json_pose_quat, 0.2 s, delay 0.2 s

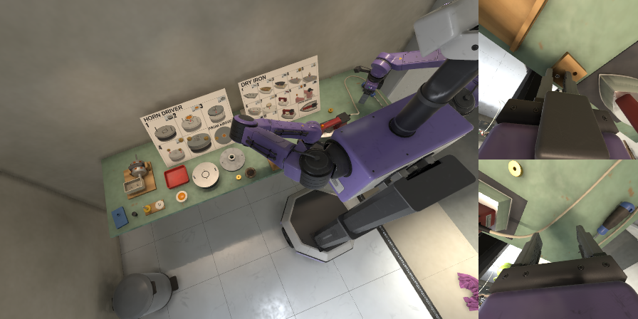R 396 -336 114, 0 1 -100, 63 -77 -1, 68. L 281 74 28, 0 0 -100, 48 -88 0, 24. Base. Camera -103 511 1108, 42 -11 -90, -42 -90 -9
{"right": {"position": [0.396, -0.336, 0.114], "rotation": [0.005, -0.942, -0.337, -0.002], "gripper": 0.068}, "left": {"position": [0.281, 0.074, 0.028], "rotation": [0.001, 0.969, 0.245, -0.001], "gripper": 0.024}, "base": [0.000, 0.000, 0.000]}

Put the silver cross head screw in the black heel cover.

{"right": {"position": [0.436, -0.443, 0.088], "rotation": [0.001, -0.998, -0.067, 0.002]}, "left": {"position": [0.281, 0.074, 0.027]}}
